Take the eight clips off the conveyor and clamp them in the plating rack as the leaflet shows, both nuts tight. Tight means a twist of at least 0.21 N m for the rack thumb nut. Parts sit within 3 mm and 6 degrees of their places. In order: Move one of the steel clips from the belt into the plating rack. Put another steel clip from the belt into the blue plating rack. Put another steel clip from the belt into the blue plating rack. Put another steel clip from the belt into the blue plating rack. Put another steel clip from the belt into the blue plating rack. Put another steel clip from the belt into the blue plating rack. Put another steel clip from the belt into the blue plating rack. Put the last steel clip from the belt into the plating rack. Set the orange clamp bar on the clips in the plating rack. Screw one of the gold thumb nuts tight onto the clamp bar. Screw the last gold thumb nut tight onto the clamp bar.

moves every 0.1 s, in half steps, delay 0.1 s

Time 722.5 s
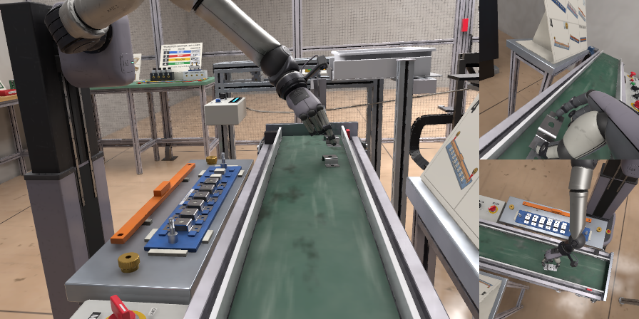C515 R542544453548588499499500400031t513510605i512570605m505538553r491536547e461461473

hold
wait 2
R498496501498502501500
hold
hold
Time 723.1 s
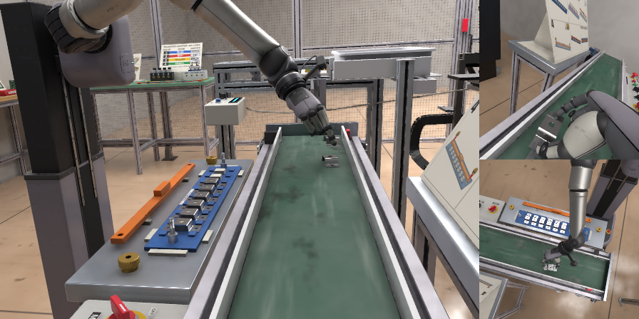C515 R542544452548588500500500400031t513510605i512570605m505538553r491536547e461461473

hold
hold
R497498505
hold
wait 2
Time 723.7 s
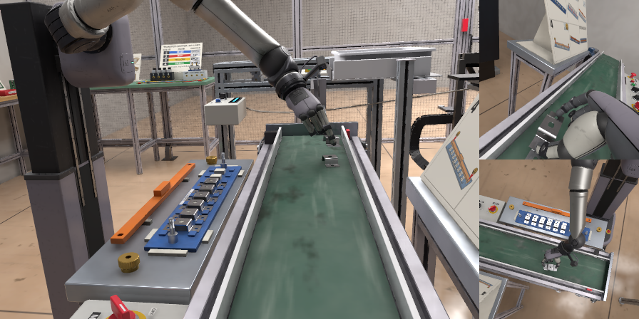C515 R542544453548588499499499400031t513510605i512570605m505538553r491536547e461461473

R501498502502500499500
hold
R499498502500502500500
hold
R499496502
